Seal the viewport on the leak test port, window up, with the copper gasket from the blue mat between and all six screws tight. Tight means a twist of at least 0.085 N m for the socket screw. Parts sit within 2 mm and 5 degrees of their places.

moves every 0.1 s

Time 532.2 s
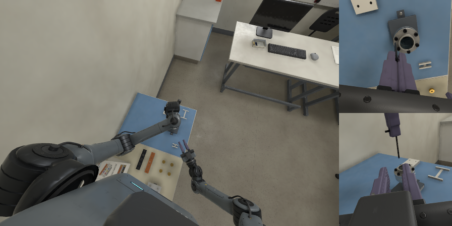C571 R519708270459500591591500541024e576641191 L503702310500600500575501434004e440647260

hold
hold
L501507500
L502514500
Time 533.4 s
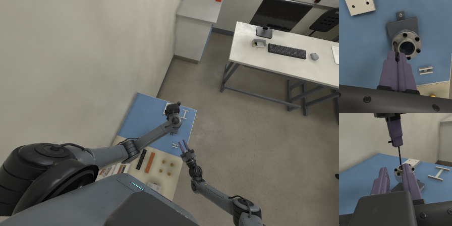C571 R519708270459500591591500541024e576641191 L504710310500600500575500434004e447648252

L500501500500522500500
L500501500500545500500
L499501499500553500500
L499501499500554500500
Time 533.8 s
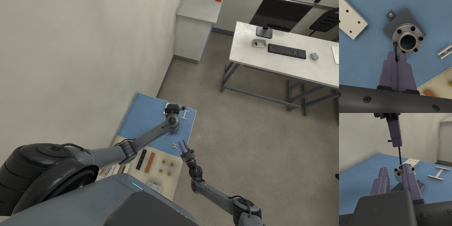C571 R519708270459500591591500541024e576641191 L504710310500600500532500405004e444649250

L499501499500554501500
L499501500500553501500
L498501500500554501500
L498501500500554500500
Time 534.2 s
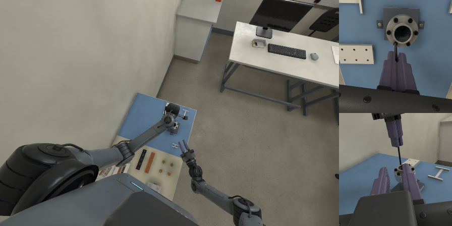C571 R519708270459500591591500541024e576641191 L504710310500600500444500417004e440649249

L498501501500553500500
L499501501500553501500
L499500501501554501500
L499500502501554500500
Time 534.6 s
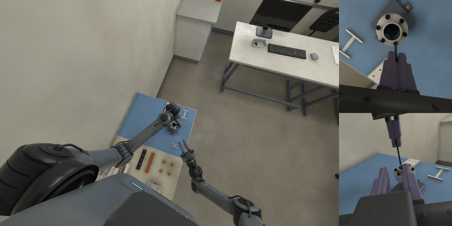C571 R519708270459500591591500541024e576641191 L503710310500600500403500474004e438650248

L499500502500553500500
L500501502500553500500
L501501502501554500500
L501501501501554500500
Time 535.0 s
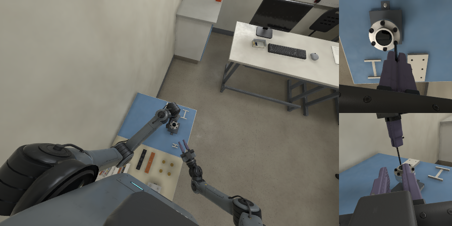C571 R519708270459500591591500541024e576641191 L504710310500600500420500560004e439650248

L500500501500554500500
L500500500500553499500
L500500500500553500500
L501500500501553500500
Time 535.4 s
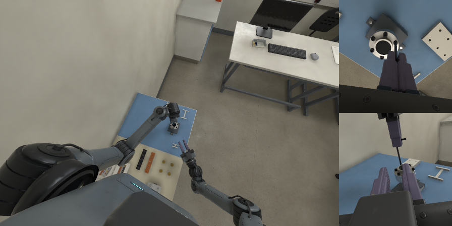C571 R519708270459500591591500541024e576641191 L504710310500600500490500599004e440649250

L500500500500553500500e506498512
L500500500500553500500
L500500501500552500500
L500500500500552500500
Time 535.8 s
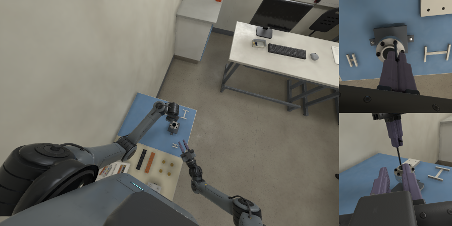C571 R519708270459500591591500541024e576641191 L504710310500600500565500576004e442648255

L499500501500553500500e503498511
L499500501500549500500e501499505
L500500501500530500500
L500500501501511500500
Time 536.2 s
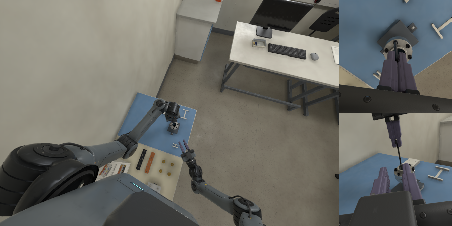C571 R519708270459500591591500541024e576641191 L503710310500600499596500529004e443647258

hold
hold
L500500501500492500500
L500500501500485500500
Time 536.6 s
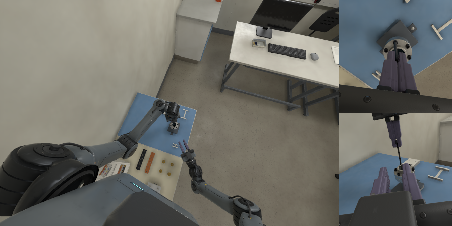C571 R519708270459500591591500541024e576641191 L503710310500600500593500536004e443648257

L500497501500488500500
L499493500501491500500
L499494500501475500500
L500497500500456500500
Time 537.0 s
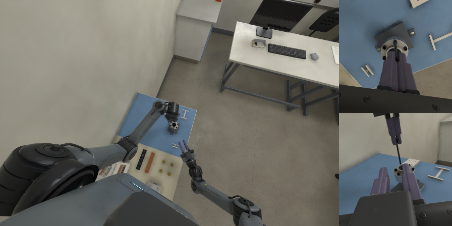C571 R519708270459500591591500541024e576641191 L503708310500600500577500564004e444648254

L500499499500447500500
L501497499500449500500
L501491495500464500500
L504485490500480500500
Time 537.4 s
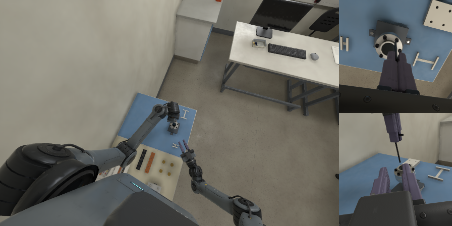C571 R519708270459500591591500541024e576641191 L504705308500600500524500597004e442649248

L507486481500485500500
L510489474500484500500
L511493469500483500500
L512495469500483500500
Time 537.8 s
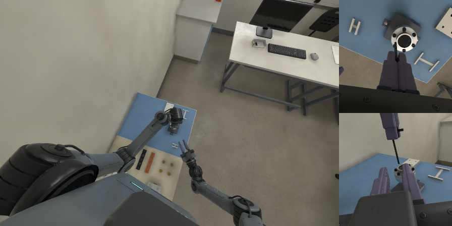C571 R519708270459500591591500541024e576641191 L508701297500600500499500600004e441650241

L512496469500483500500
L511497470500483500500
L510499474500486500500
L508499480499485500500
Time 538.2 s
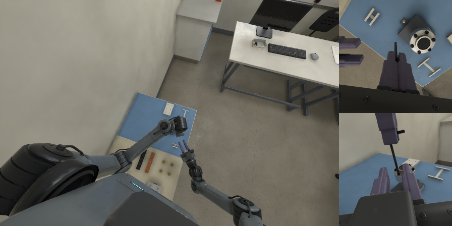C571 R519708270459500591591500541024e576641191 L512700285500600501477499597004e438650238

L504499489499471500500
L501500496500455500500
L500500500500448500500
L501500500500447500500
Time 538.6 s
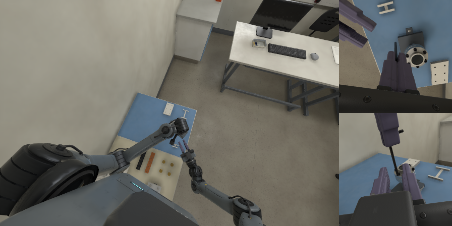C571 R519708270459500591591500541024e576641191 L513700282500600500420500559004e435650239

L501500500501447500500
L500500500501447500500
L500500500500447500500
L501500500500447500500
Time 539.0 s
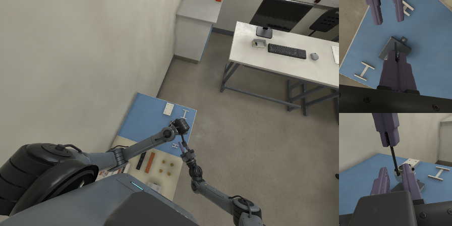C571 R519708270459500591591500541024e576641191 L514700282500600500402500482004e433650243

L501500500500447500500
L500500500500447500500
L500500500500447500500
R499500502 L500500500500447500500
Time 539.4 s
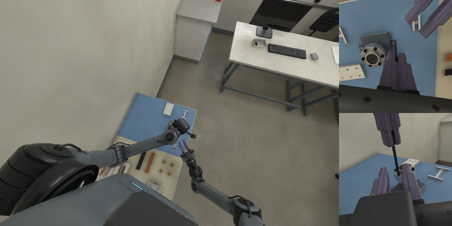C571 R519708270459500591591500541024e576641191 L514700283500600500446500416004e432650247

R495500510 L500500500500446500500
R491500520 L500500501501447501500
R490500524 L500500501500447501500
R490500523 L500499501500450500500
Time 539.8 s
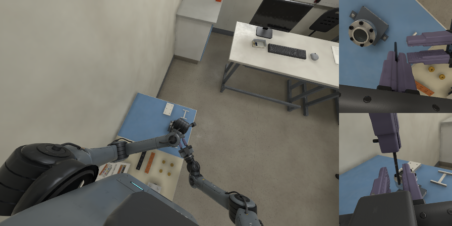C571 R516708278459500591591500541024e573642194 L514700283500600500515500401004e434650252

R492501517 L500500499500469500500
R495500511
R498500505
hold
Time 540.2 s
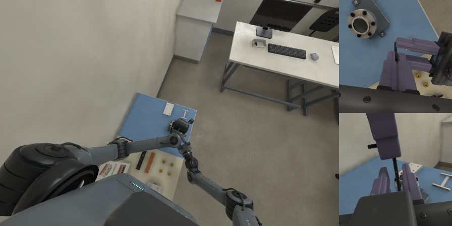C571 R513708283459500591591500541024e570643197 L514700283500600500541500409004e434649254

L500499500500500500500
R500500500500500500476
hold
hold
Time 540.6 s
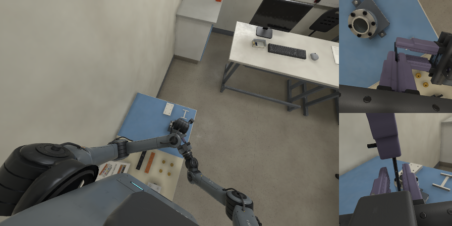C571 R513708283459500591591500541019e570643197 L514700283500600500541500409004e434649254

hold
hold
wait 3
L501500501500500500526
hold
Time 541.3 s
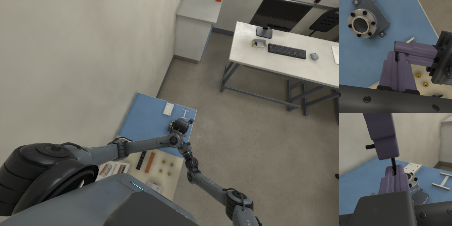C571 R514708283460500592592501540005e571643197 L514700283500600500541500409004e434649254

hold
hold
hold
hold
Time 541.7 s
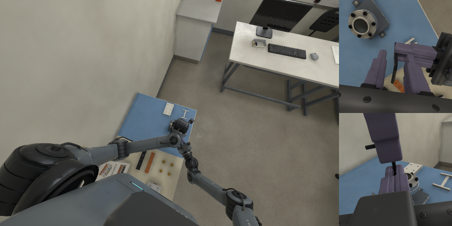C571 R513708283459500591591500541005e570643197 L514700283500600500541500409030e434649254

L500496499
L500489499
L496484505500502500500
L491484513500506500500
